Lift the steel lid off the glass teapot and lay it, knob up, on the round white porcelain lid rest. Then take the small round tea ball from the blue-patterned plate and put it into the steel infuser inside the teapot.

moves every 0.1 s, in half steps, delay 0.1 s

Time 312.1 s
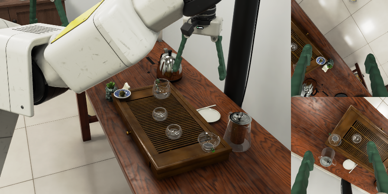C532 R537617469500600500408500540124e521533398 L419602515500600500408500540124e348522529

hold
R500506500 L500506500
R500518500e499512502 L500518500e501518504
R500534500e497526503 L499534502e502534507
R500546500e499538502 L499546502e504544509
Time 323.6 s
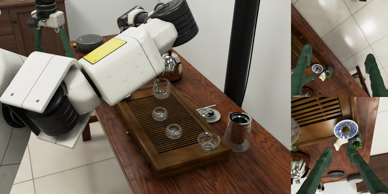C532 R476673566486588545405500470034e518580468 L419627515500600500408500540124e350547534

R484536504504492501500
R496518499
hold
R500500500
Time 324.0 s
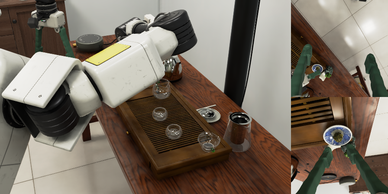C532 R470681568482587546407500463034e518586471 L419627515500600500408500540124e349547534

hold
R500502500
R500510500
R500522500
R501534502e510534503
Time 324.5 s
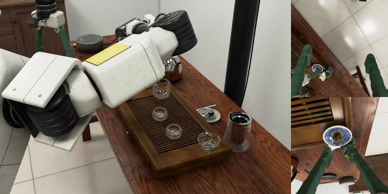C532 R470682568482587546407500464034e519587471 L419627515500600500408500540124e349547534

R501540502502500501500e514548502
R502534501e510538503
R500520500
R498510499
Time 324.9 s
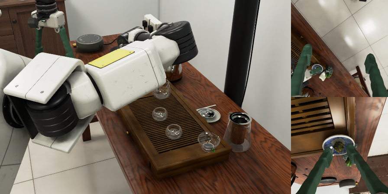C532 R470690568482587547407500463034e520595472 L420627515500600500408500540124e349547534

hold
hold
R502502501500500500483
hold
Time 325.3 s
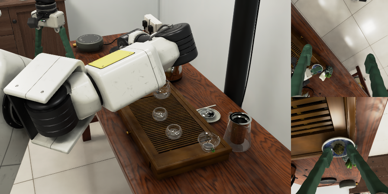C532 R470691568482587547407500463034e520596472 L419627515500600500408500540124e349547534

hold
hold
hold
hold
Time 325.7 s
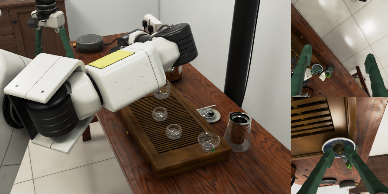C532 R470691568482587547407500463024e520596472 L419627515500600500408500540124e349547534

hold
hold
R500484500
R500470500
R500464500
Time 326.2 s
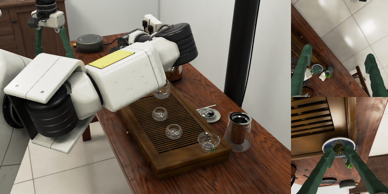C532 R470690568482586547407500463023e520595472 L420627515500600500408500540124e349547534

R498468499
R500480500
hold
hold
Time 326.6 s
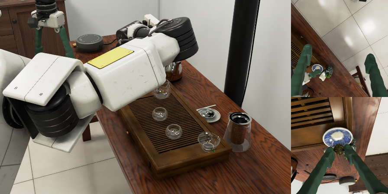C532 R470683568482587547407500463023e520591471 L419627515500600500408500540124e349547534

R502486501498500501500
R505466497
R520444487496502499500
R538436475492504498500
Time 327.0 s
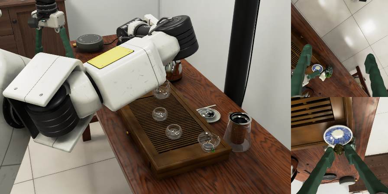C532 R471680568481587546407499464023e520589470 L420627515500600500408500540124e349547534

R564446461492506498500
R583468449492506498500e530486442
R594488442492506500500
R596498440490506497500
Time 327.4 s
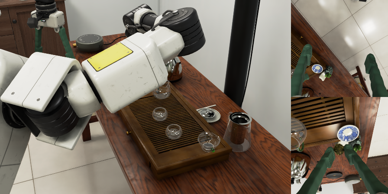C532 R484669560484589542406499467023e524582460 L419627515500600500408500540124e349547534

R596502440490506497500
R596500442490506497500
R596500440490506497500e519506449
R596502440492506498500
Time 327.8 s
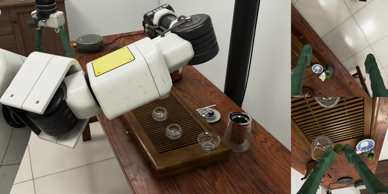C532 R505669547487592537404498472023e530582447 L419627515500600500408500540124e349547534

R596502440492506498500
R596500442490506497500
R594500442491506496500
R594502442491506496500
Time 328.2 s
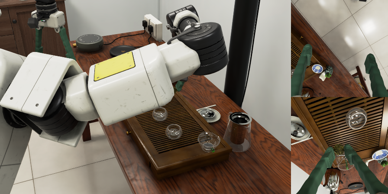C532 R527669534490594532403498476023e534583436 L420627515500600500408500540124e349547534

R596500440490506497500
R596500440490508497500e505506481
R596500442493508496500
R596502440491506496500
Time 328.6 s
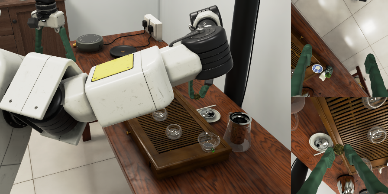C532 R548669521492596527402498481023e535584430 L420627515500600500408500540124e349547534

R596500440490506497500
R594502442490506497500e493484511
R591506445491506496500
R583508451493506496500
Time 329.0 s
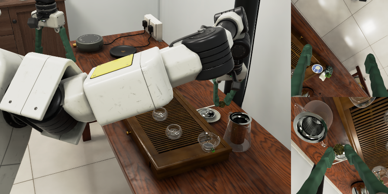C532 R569669508494598521401498485023e535582430 L420627515500600500408500540124e349547534

R559514466495504497500
R534518480497502497500
R514512493
hold
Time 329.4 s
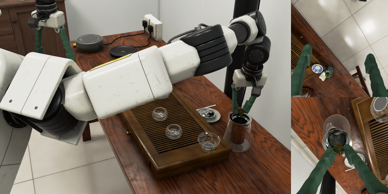C532 R582672500497598518401499488023e534583434 L420627515500600500408500540124e349547534

hold
hold
hold
R500514500
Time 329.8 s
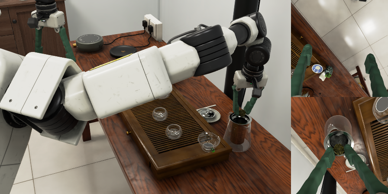C532 R583672500497598517401499488023e534583434 L420627515500600500408500540124e349547534

R501526498
R501528498499502498500
R500522500501502498514
R498512499500500500505
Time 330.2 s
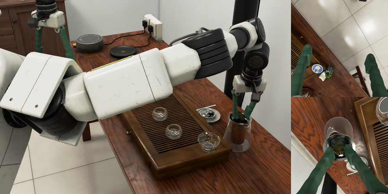C532 R583677500498599517401500489023e535585433 L420627515500600500408500540124e349547534

hold
hold
hold
hold
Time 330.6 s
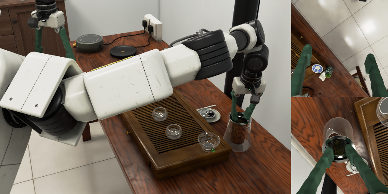C532 R582678500498599517401500489028e535586433 L419627515500600500408500540124e349547534

hold
R500490500
R500478500
R500460500
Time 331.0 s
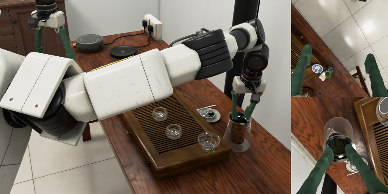C532 R582677500498599517401500489028e535585433 L420627515500600500408500540124e349547534

R500444500500500500532
R500432500
R500434500e481454508
R500450500500500500500e481456508
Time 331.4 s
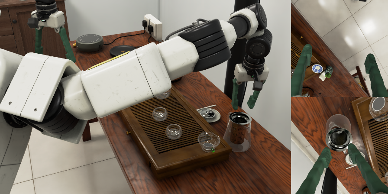C532 R582664500498598518401500489047e533580434 L420627515500600500408500540124e349547534

R500468500
R500486500
hold
hold
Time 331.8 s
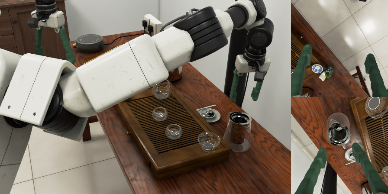C532 R582658500498598517401500489060e530574435 L419627515500600500408500540124e349547534

hold
hold
hold
hold
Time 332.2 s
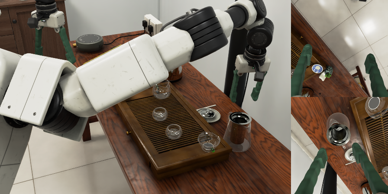C532 R582658500498598517401500489060e530574435 L419627515500600500408500540124e349547534

hold
hold
hold
hold
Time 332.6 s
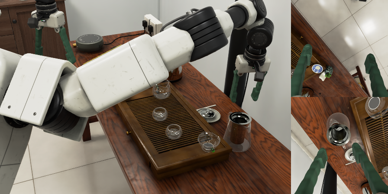C532 R582658500498598517401500489060e530574435 L420627515500600500408500540124e349547534

done
